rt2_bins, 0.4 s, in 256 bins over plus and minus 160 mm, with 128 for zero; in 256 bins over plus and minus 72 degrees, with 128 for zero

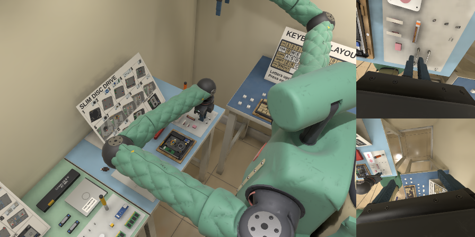R 543 -718 1225, 0 0 -100, 0 -100 0, 110. L 462 -353 839, 0 0 -100, -12 -99 0, 12. Camera 174 535 1978, 27 -57 -78, -90 -44 0

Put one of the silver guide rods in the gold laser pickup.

0 128 128 128 128 128 128 0 126 126 123 128 128 128 228
